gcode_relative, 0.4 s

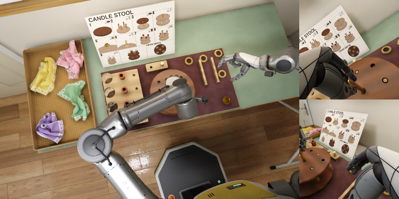R 589 -220 193, -20 54 -82, 94 34 0, 69, tips 12 9 134, 25 94 135, 7 93 135, -11 44 71. L 596 40 181, 4 -1 -100, -100 0 -4, 2, tips 17 -39 134, 26 -61 135, 6 -54 135, -11 -46 63. Base. Camera 423 217 1087, 17 -6 -98, -30 -95 0

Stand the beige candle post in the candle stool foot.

T1 G91 G1 X0.0 Y0.0 Z0.0 A0.0 B0.0 C0.0 S69.0
T2 G91 G1 X-0.6 Y0.6 Z-5.6 A0.0 B0.0 C0.0 S0.0
